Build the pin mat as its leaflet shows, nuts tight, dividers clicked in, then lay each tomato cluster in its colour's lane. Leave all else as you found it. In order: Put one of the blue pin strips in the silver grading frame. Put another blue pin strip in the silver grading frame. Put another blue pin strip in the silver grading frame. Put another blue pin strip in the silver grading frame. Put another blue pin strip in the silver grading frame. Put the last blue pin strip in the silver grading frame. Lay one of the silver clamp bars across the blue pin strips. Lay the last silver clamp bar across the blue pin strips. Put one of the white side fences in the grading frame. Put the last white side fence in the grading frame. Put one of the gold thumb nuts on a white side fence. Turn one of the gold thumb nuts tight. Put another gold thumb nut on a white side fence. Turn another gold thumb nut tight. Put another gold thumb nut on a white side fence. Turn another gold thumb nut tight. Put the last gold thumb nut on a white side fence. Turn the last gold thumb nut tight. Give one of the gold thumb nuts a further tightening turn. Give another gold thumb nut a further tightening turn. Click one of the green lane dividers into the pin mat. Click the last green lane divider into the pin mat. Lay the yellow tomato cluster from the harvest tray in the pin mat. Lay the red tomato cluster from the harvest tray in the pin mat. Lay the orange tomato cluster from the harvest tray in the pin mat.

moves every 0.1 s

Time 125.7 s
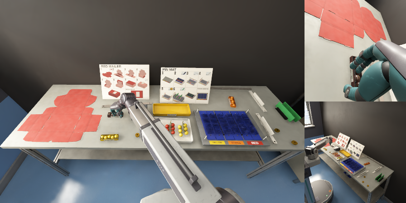C545 R439679397500600501413500549034t515523622i523572623m506573623r491531578l482532570e479628364 E501546

R490499526501517500500
R490499526500517500500
R490500526500518500500
R490500526501518500500
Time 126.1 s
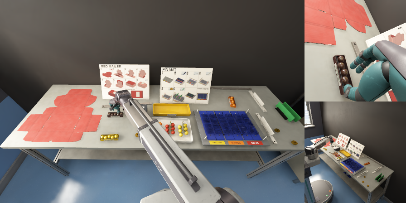C545 R435679408501600500429500570034t515523622i523572623m506573623r491531578l482532570e472628369 E501546

R489500525501518500500
R489499525501517500500
R490499526500517500500
R490500526500518501500
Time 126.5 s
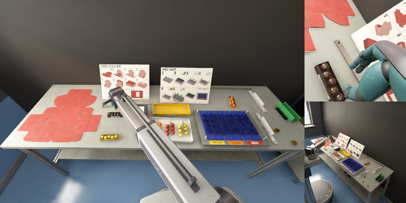C545 R430679417500600500447500585034t515523622i523572623m506573623r491531578l482532570e462628375 E501546

R490500526501518500500
R490500526501517500500
R490499526501517500500
R490499525500517500500
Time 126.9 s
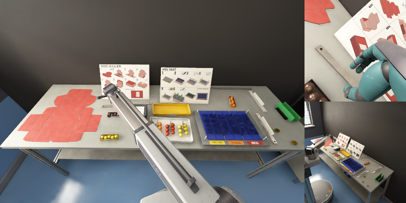C545 R426679429500600500471500596034t515523622i523572623m506573623r491531578l482532570e452628383 E501546

R490499524500517500500
R492500519501513500500
R495500513501509500500
R498499507
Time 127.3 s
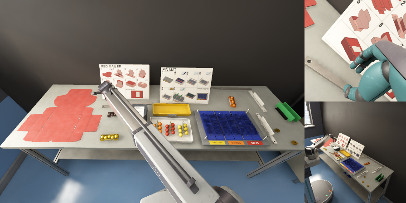C545 R422679437500600500491500600034t515523622i523572623m506573623r491531578l482532570e443628389 E501546

R500499503500501500500
hold
hold
hold
R511505503
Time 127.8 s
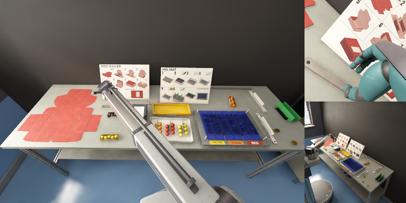C545 R422679438500600500492500600034t515523622i523572623m506573623r491531578l482532570e443628390 E501546

R522511506
R529516508
R532518509
R535519510
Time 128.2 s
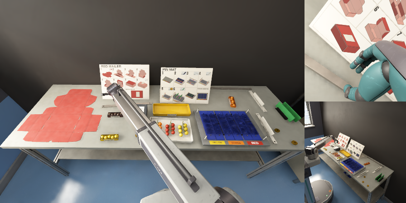C545 R433685441500600500492500600034t515523622i523572623m506573623r491531578l482532570e453634392 E501546

R534519509
R530520508
R523520506
R514521504
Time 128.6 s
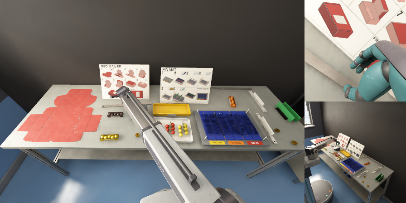C545 R446695444500600500492500600034t515523622i523572623m506573623r491531578l482532570e464641395 E501546

R507521502
R503519501
R502517500
R501510500
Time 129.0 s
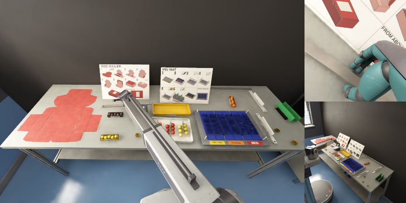C545 R447703444500600500492500600034t515523622i523572623m506572623r491531578l482532570e465649395 E501546

hold
hold
Rt500502500i500498500m500496500
Rt500506500i500494500m500493500
Rt500509500i500491500m500490500
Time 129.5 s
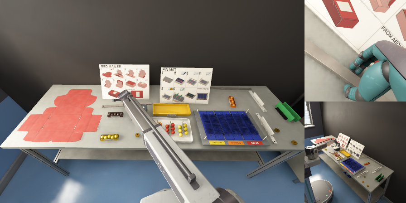C545 R447703444500600500492500600029t515525622i524569623m506568623r491531578l482532570e465649395 E501546

Rt500511500i500490499
Ri500496500m500495500
Rt500499500i500501500m500499500
Rt501512496i499494499m500493497r500500498l500500499
Rt503525489i498486496m499486494r500499496l501499497
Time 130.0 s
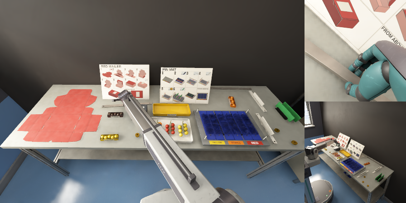C545 R447703444500600500492500600019t515529622i524564623m506563623r491531578l482532570e465649395 E501546

Rt505535482i497482494m499482491l502499496
Rt505533483r500499496l502500496
Rt505534483i498483494m499482491r500499496l502500496
Rr500499496l501499496
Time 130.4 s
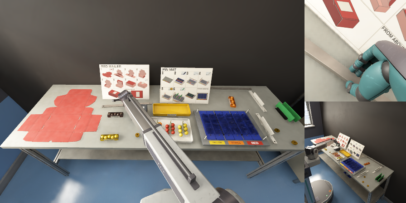C545 R447703444500600500492500600016t515531621i522562622m506562622r492530574l483531565e465649395 E501546

Rr500499496l501499496
Rt505533484m502482492r500499496l501499496
Rt505532484i497483495m503483492r500499496
Rt504527488m502483492l501500505
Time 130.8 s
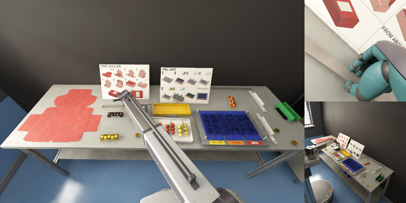C545 R447703444500600500492500600016t515531621i524562622m506562622r492529569l484530560e465649395 E501546

Rt503527488l501500505
Rl501500505
Rl501500505
Ri498484495
Rl501500505
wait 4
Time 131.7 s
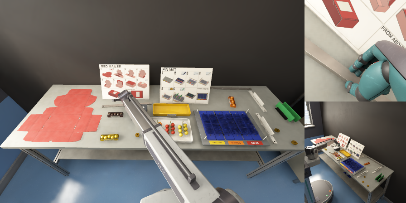C545 R447703444500600500492500600016t515531621i523562623m507562622r492529571l483528565e465649395 E501546

R500490500
R500477500
R501467501
R502463500
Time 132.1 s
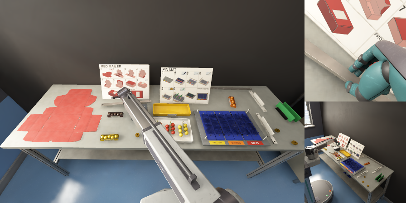C545 R447697444500600500492500600016t515531621i523562623m507562622r492529571l483528565e465642395 E501546

R504462500
R510466499
R525474497
R539483495
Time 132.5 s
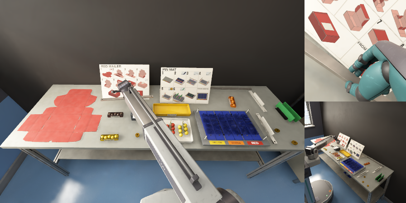C545 R452681443500600500492500600016t515531621i523562623m507562622r492529571l483528565e470630393 E501546

R549492494500501500500
R553497493
R555499493500501500500
R555500493
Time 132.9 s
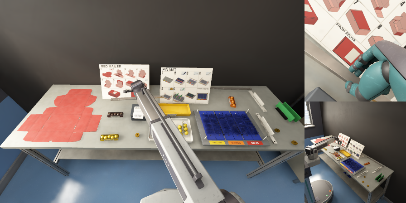C545 R475679440499600501493499600016t515531621i523562623m507562622r492529571l483528565e490628389 E501546

R555500493499501500500
R555499492
R555499492
R555499493500501499500
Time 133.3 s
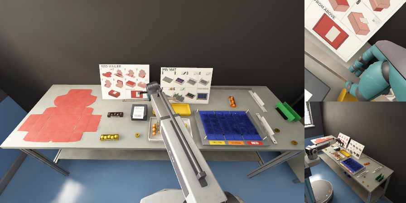C545 R499679436499600500494500600016t515531621i523562623m507562622r492529571l483528565e511628384 E501546

R555499492
R554500490500501500500
R554500488
R553499487
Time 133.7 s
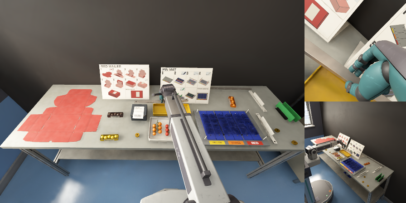C545 R522679431499600501495499600016t515531621i523562623m507562622r492529571l483528565e530628379 E501546

R553499485499501499500
R552499483
R551499481500501500500
R551500479500501500500
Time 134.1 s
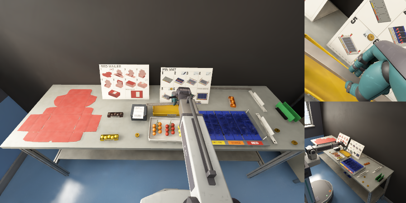C545 R542679425500600500496500600016t515531621i523562623m507562622r492529571l483528565e549628371 E501546

R550500477
R549499475500501499500
R547499473
R546499471499501500500
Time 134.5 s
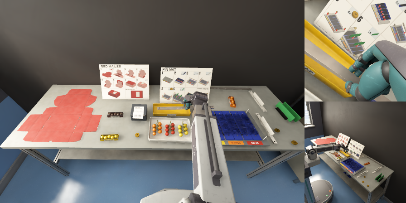C545 R566679412500600501497499600016t515531621i523562623m507562622r492529571l483528565e566628360 E501546

R545499470499501500500
R545499469
R545500469499501499500
R545500469
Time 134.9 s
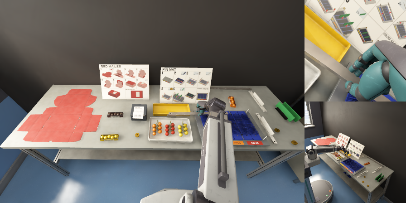C545 R586679398500600501499499600016t515531621i523562623m507562622r492529571l483528565e581628347 E501546

R544500470500501500500
R545500470
R545500469499501499500
R544499469
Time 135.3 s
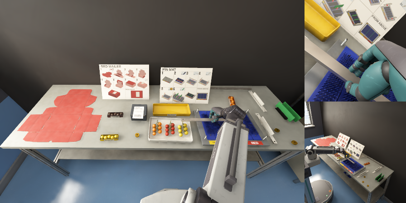C545 R606679384500600501500499600016t515531621i523562623m507562622r492529571l483528565e596628335 E501546

R544499469499501500500
R545500470
R545500470499501499500
R543500470499501499500
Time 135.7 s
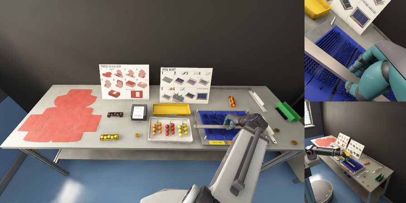C545 R625679370500600501501499600016t515531621i523562623m507562622r492529571l483528565e611628324 E501546

R538502474
R531505479
R519510488
R507514496
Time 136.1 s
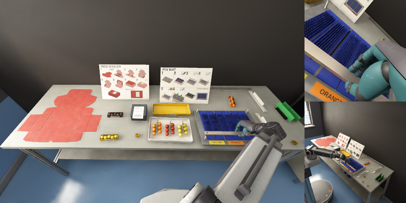C545 R638682360500600501501499600016t515531622i523562623m507562622r492529571l483528565e622630317 E501546

R501510501
hold
hold
hold
